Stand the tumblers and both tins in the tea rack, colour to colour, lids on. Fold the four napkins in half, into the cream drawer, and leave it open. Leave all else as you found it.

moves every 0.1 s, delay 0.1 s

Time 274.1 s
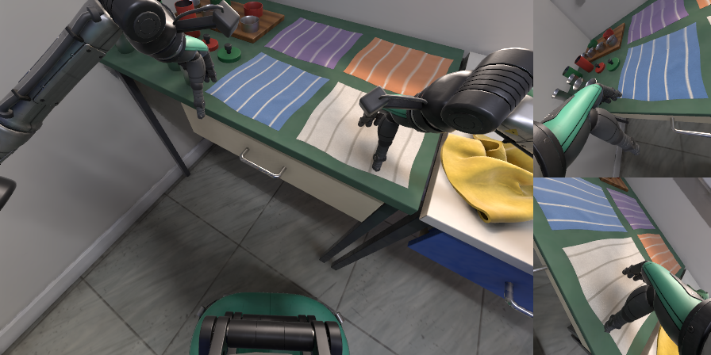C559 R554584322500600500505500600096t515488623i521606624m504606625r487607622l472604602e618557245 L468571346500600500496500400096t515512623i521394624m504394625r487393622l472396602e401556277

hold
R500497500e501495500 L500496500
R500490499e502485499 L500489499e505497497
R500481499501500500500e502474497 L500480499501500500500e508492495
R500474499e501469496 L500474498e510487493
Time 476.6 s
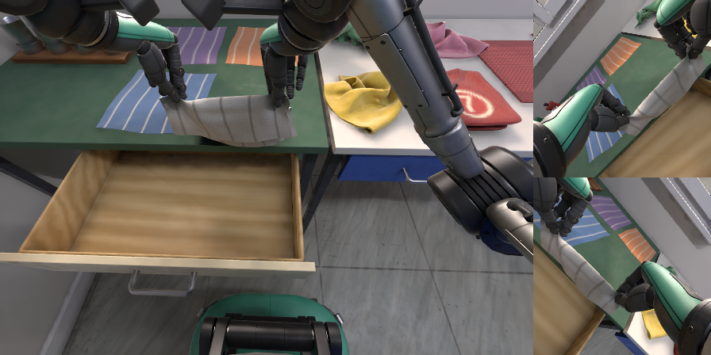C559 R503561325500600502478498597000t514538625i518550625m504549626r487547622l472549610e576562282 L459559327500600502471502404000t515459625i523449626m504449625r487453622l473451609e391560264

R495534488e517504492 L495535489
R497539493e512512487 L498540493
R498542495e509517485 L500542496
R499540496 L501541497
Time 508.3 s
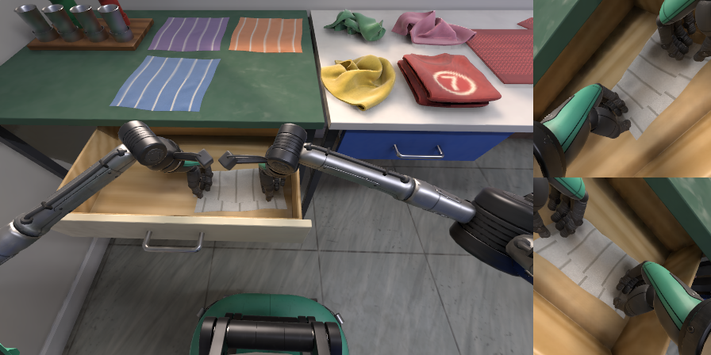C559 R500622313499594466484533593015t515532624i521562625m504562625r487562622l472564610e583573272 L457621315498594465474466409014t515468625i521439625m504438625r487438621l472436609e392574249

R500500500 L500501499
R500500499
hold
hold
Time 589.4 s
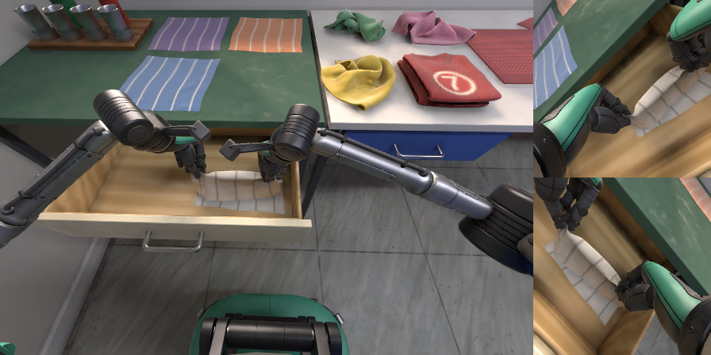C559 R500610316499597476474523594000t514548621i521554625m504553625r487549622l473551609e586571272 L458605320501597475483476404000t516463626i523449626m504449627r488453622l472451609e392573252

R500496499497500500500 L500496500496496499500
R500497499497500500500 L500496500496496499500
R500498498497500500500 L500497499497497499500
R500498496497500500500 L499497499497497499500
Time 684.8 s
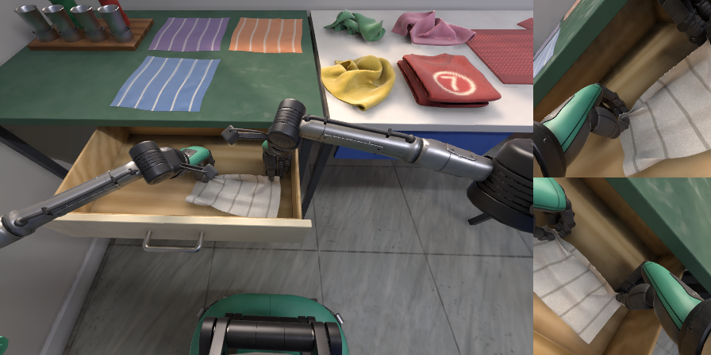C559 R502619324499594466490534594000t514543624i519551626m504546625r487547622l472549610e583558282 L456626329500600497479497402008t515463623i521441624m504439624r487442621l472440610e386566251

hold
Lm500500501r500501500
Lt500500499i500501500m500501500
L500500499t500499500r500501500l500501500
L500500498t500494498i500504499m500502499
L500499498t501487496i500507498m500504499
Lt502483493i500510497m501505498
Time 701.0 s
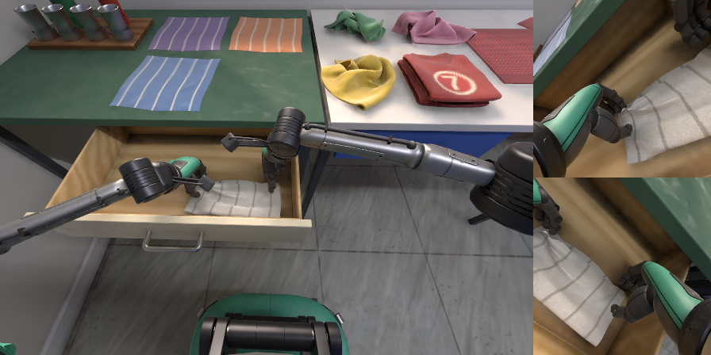C559 R501620321498594466490533594043t515518624i521575626m504576625r487576621l473577610e584559281 L452626321500600498491498400031t515476624i521430625m504430625r488429621l472427609e382563246

hold
L500502499
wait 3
Lt500502500i500498500m500498500r500499500l500499500
L500503498
Lt500504501i501495501m500496501r500497500l500497500
L500503497i501495501m500495501
L500503496t501505500i501494501m499494501r500497500l501497500
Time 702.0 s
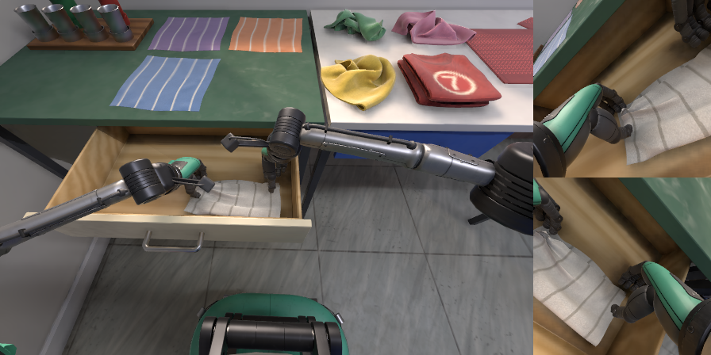C559 R501620321498594466490533594043t515518624i521575626m504576625r487576621l473577610e584559281 L452626320500600498491498400035t515479625i521429625m504428625r488427621l472425609e382563246

L500503496t501506500i500493501m499494501r500497500l501497500
L500503496t501504499i500495500r500499500l500499500
Lt500503500i500492500m500494500r500497500l500497500
L499504497t500501500m500494500
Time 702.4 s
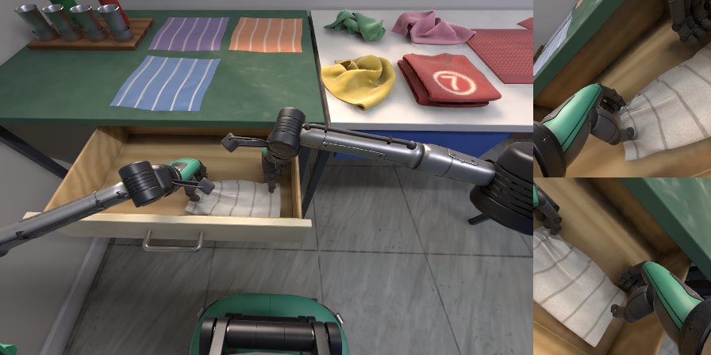C559 R501620321498594466490533594043t515518624i521575626m504576625r487576621l473577610e584559281 L452626319500600498491498400046t516484624i521423626m504423625r488424621l473422609e382562245

hold
Li501496500
Li501498500m500499501
Lt500496500i500501500r500503500l500503500
Lt500491499i500504500m500501500
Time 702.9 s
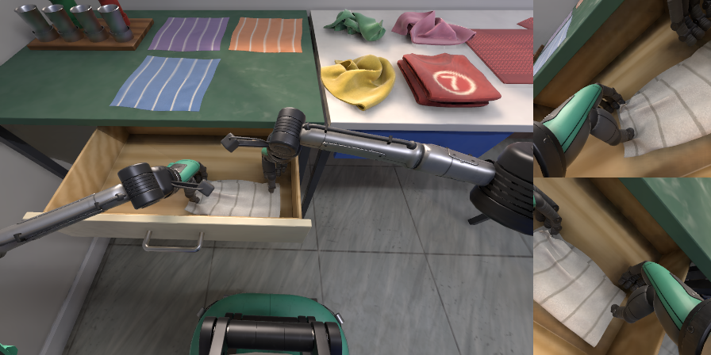C559 R501620321498594466490533594043t515518624i521575626m504576625r487576621l473577610e584559281 L452626319500600498491498400050t515485624i521420625m504420625r488422621l473420609e382562245

L500503499t500487498i500506499m500503499
Lt500491499i500506500m500503500r500502500l500502500
Lt500497500r500503500l500503500
Lt500501500m500502500r500504500l500504500
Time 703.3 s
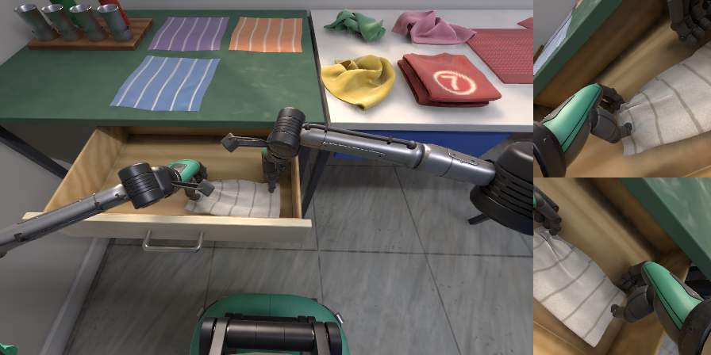C559 R501620321498594466490534594043t515518624i521575626m504576625r487576621l473577610e584559281 L452626319500600498491498400034t516473623i521424625m504423625r488425621l473424609e382562245

Lm500502500r500504500
Lt500502501l500502500
Lt500503501
Li500501500l500501500
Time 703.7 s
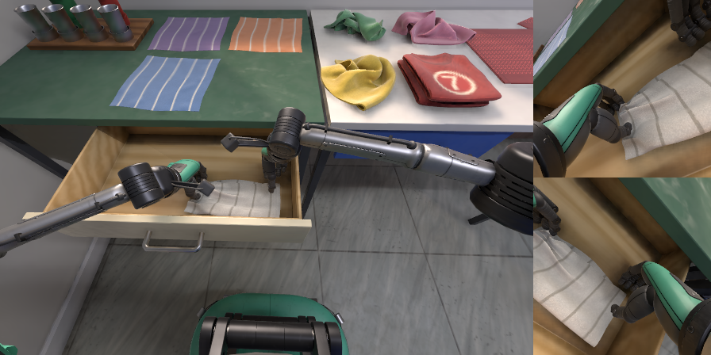C559 R501620321498594466490533594043t515518624i521575626m504576625r487576621l473577610e584559281 L452626319500600498491498400034t515474623i521425625m504425625r488430621l472427609e382562245

Ll500501500
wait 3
L499503498t500501500
L499503497t500503500i500500501m500499500r500498501l500498500
L500502496t500504500i500500501r500496500l500496500
L500502496t500511501i500495500m500494501r500489500l501491500
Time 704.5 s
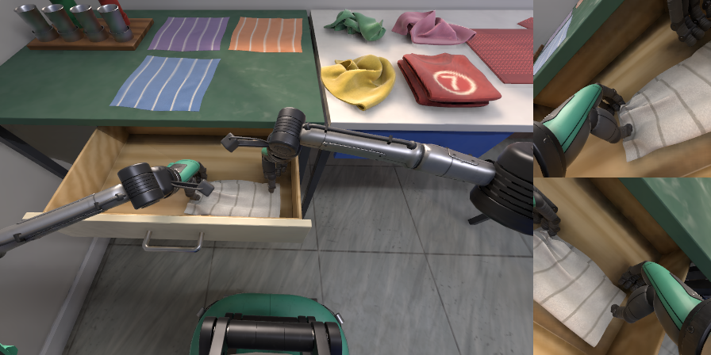C559 R501620321498594466490533594043t515518624i521575626m504576625r487576621l473577610e584559281 L452626318500600498491498400037t515477624i521424625m504425625r488429622l472428609e382562245

L500503496t500504500i500500499m500499500r500495500l500495500
L500502496t500507500i500495499m500495500r500493500l500492500
L499502496t500502500i500498500m500499500r500499500l500498500
L499502496t500507500i500493500m500493500r500494500l500494500
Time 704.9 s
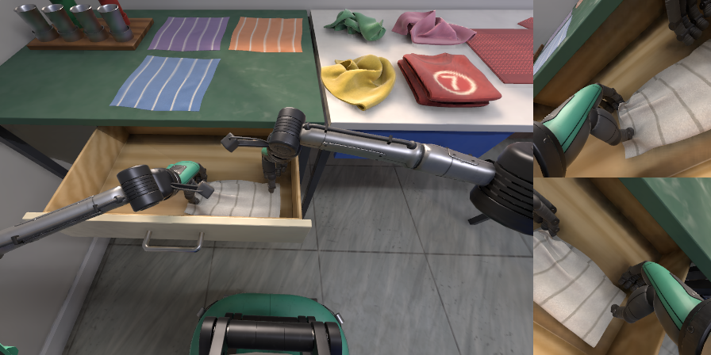C559 R501620321498594466490534594043t515518624i521575626m504576625r487576621l473577610e584559281 L453626317500600498491498400048t515484624i521421625m504421625r488421622l472419610e381562244

L499502497t500507500i500491500m500491500r500493500l501496500
Li500491500m500491501
Li500493500m500493501l500497500
hold
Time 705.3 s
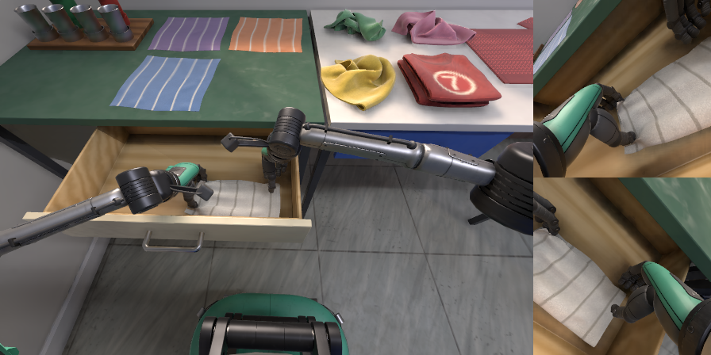C559 R501620321498594466490533594043t515518624i521575626m504576625r487576621l473577610e584559281 L452626316500600498491498400064t515492624i521412625m504413625r488413622l473413610e381561244

L499502499i500502500
Li500504500
Li500504500m500498501
hold
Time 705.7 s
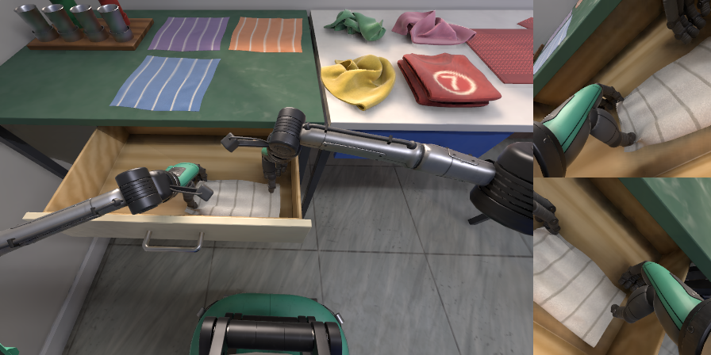C559 R501620321498594466490533594043t515518624i521575626m504576625r487576621l473577610e584559281 L452626316500600498491498400067t515493624i521411625m504411625r488413622l472411609e381561244

Lm500499501
hold
R500499501 L500501500m500499501
R500498501 L500499500
R500495501 L500495501m500500501
R499490500501500500500 L500489503499501500500
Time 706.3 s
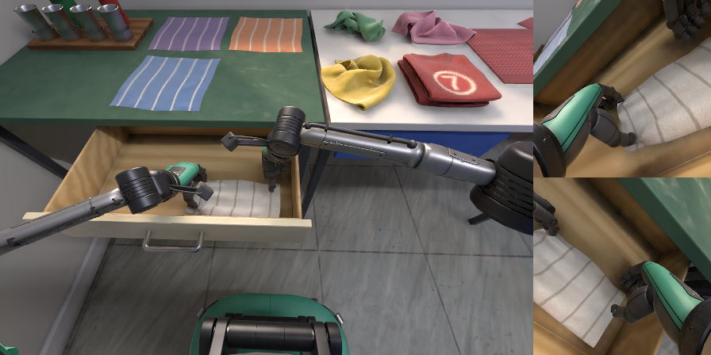C559 R501620321498594466490534594043t515518624i521575626m504576625r487576621l473577610e584558281 L452625316500600498491498400066t515493624i521413625m504411626r488413622l472411609e381561244

R500484499504500499500 L500482506498502500500m500501499
R500479498506499499500 L499475507497504500500m500502499
R501475498508499499500t500502500i500498500r500498500l500499500e506488502 L497469508497504500500t500496500i500505500m500504499r500504500l500504500
R502473500509500499500t501507500i500496500m500498500e507487502 L495466507499503500500t500498500i500502500m500501500r500506500l500506500
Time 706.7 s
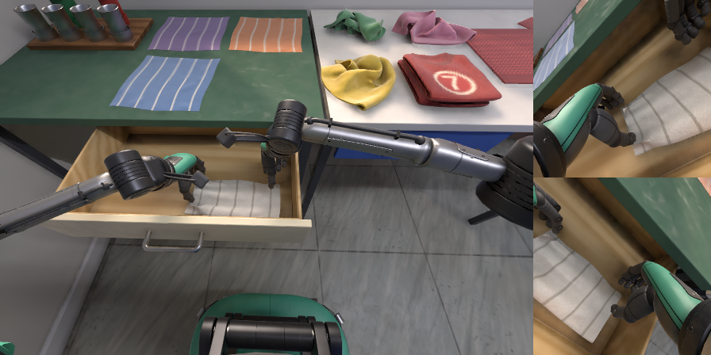C559 R501613321499596472489528595043t515518624i521575626m504576625r487576621l473577610e585557281 L452618318500600495487495401065t515493624i521413625m504413625r488413622l473411609e380559245

R502471500509500500500t500500501i500499500m500499500r500497500l500498500e507487501 L495465505501503500500t500492500i500504500m500502500r500506500l500505500
R502470500509500500500t500506499i500496499m500497499 L495466505502503500500t500497500i500504500m500504500r500503500
R503469500509500500500t500501500i500498500m500499500l500500499 L495465506502503500500t500492500i500510500m500510500r500505500l500504500
R502470500509500499500t500503500r500498500l500498500 L495465505t500496500i500505500m500510500r500505500l500504500
